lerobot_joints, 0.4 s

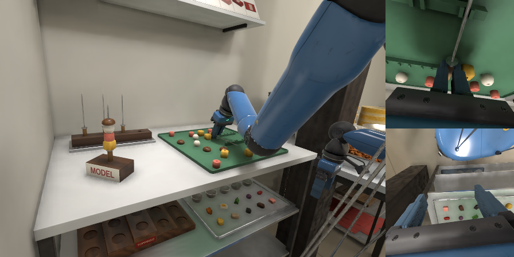R joints 5 -44 141 0 -93 -5, 192 -224 756, 7 0 -100, 0 100 0, 94. L joints -33 33 81 -12 -91 26, 619 -86 868, 42 -3 -91, 9 100 0, 13. Torso joints 599. Camera -2 560 1129, 75 -61 -26, -62 -78 6
{"right_j1.pos": 5.2, "right_j2.pos": -43.7, "right_j3.pos": 141.0, "right_j4.pos": 0.4, "right_j5.pos": -93.2, "right_j6.pos": -5.3, "right_grip.pos": 100, "left_j1.pos": -33.4, "left_j2.pos": 32.7, "left_j3.pos": 80.7, "left_j4.pos": -11.7, "left_j5.pos": -91.2, "left_j6.pos": 25.9, "left_grip.pos": 13, "t1.pos": 599.5}

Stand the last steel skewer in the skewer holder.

{"right_j1.pos": 5.2, "right_j2.pos": -43.7, "right_j3.pos": 141.0, "right_j4.pos": 0.4, "right_j5.pos": -93.2, "right_j6.pos": -5.3, "right_grip.pos": 100, "left_j1.pos": -33.5, "left_j2.pos": 33.3, "left_j3.pos": 81.5, "left_j4.pos": -11.8, "left_j5.pos": -92.7, "left_j6.pos": 25.6, "left_grip.pos": 0, "t1.pos": 599.5}
